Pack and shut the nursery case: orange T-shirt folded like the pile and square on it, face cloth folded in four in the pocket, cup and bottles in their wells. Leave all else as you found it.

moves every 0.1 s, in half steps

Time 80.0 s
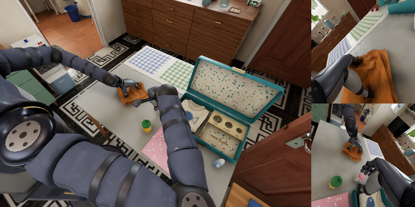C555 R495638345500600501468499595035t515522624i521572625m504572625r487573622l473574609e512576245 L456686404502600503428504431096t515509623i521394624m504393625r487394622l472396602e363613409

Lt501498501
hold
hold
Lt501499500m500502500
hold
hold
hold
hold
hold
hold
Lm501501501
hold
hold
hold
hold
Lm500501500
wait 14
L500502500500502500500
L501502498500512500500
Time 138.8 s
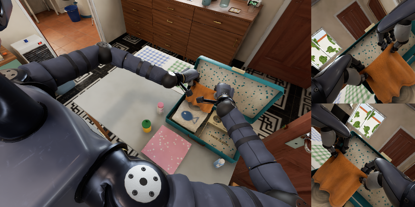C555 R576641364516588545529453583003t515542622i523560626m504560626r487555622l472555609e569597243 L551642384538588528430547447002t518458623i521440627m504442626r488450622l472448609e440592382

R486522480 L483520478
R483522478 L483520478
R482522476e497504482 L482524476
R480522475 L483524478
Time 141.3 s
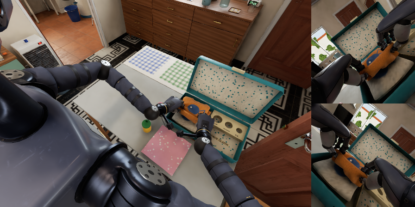C555 R556669339516588545529453583003t515542622i523560626m504560626r487555622l472555609e561608224 L532669358538588528430547447002t518458623i521440627m504442626r488450622l472448609e434612377

R496502495495500504500 L498500496495500504500
R493504492492500507500 L495502493492500507500
R493502489492500507500 L493502492492500507500e501492503
R491502488490500506500 L492504491492500507500e500490504
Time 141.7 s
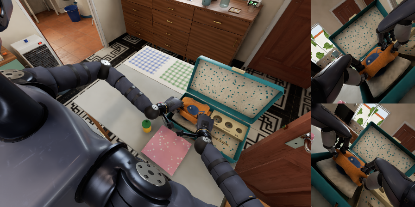C555 R555669337512591541531458585003t515542622i523560626m504560626r487555622l472555609e562606224 L531670357535591524428542445002t518458623i521440627m504442626r488450622l472448609e434612378

R491502488490500506500 L493502489492500507500
R493502489491500508500t505533481 L493502489492500507500
R493502489491500508500 L492500491492500507500
R493502489492500507500 L492502491489502507500
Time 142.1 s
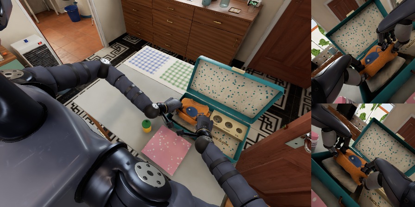C555 R553670334507594534533466588003t515542622i523560626m504560626r487555622l472555609e563603225 L529670355530594518426535442002t518458623i521440627m504442626r488450622l472448609e433611378

R494502490490500506500 L493502489489500507500
R494504490489500507500 L493502489492500507500
R496504491492500507500 L492504491492500507500
R494504490492500507500 L492504493492500507500
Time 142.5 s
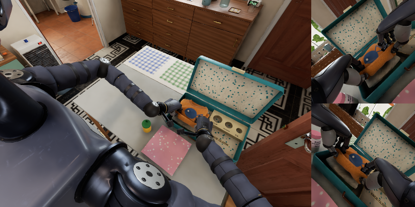C555 R552671332503596527534474590003t515542622i523560626m504560626r487555622l472555609e564601225 L527671352525596511424527440002t518458623i521440627m504442626r488450622l472448609e433610379

L496502495
L498500499497500501500
hold
hold
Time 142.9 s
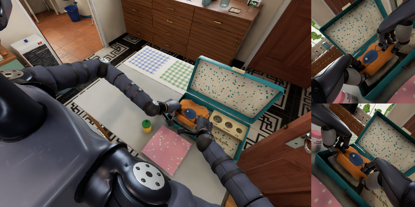C555 R551671331501597525535476591003t515542622i523560626m504560626r487555622l472555609e564600225 L527671351524597508424524439002t518459623i521440627m504442626r488450622l472448609e433610379

R498508499 L498508499502500501500
R497514498503500499500 L497516498503500499500
R496516495504500498500e498506499 L495518497504500498500
R496514495505500496500 L495514497504500498500t499482492i500516494m500508496e499506497
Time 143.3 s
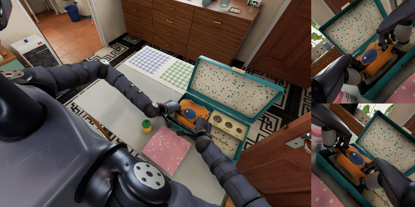C555 R551673331502596526535475590003t515542622i523560626m504560626r487555622l472555609e563602225 L526673351525596510424526440002t518459623i521440627m504442626r488450622l472448609e432612378

R498510496 L495512497504500498500t500478490i499518493m500509496e502504497
R497508498504500498500 L497510498504500498500t500477490i499519493
R497506498500500500500t503525488i497482493m500489495r501499499l500501500 L498510496500500500500t499483493i499515495m501507497r500498500l500498500
R498504499496500502500t501506498i497493498m500496498r500504499l500506500 L498508496498500503500t498497498i500506497m501502498r500493500l500493501
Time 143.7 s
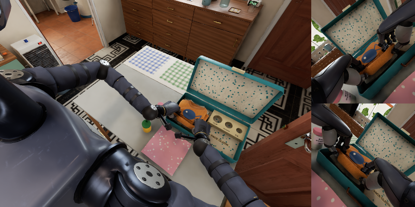C555 R550674330504596529534472590003t515542623i523560626m504560626r487555622l472555609e563603224 L526674350527596512425529440002t518458624i521440627m504442626r488449622l472448609e433612378

R500502500t500492501i498500499m500501499r500507500 L497506498495500504500t497508500i500500498m500497499r500489500l500490500
R500502500496500502500t500490502i498501500r500507500l500507500 L497506498495500504500t496507501i500501499m500499500r500493500l500494500
R499502497495500504500t500487502i499505500m500505500r500507500l500508500 L497504498495500504500t497511501i500495499m500493500r500491500l500491500
R499500495494500503500t500490501l500505500 L496500495495500504500r500495500l500494500
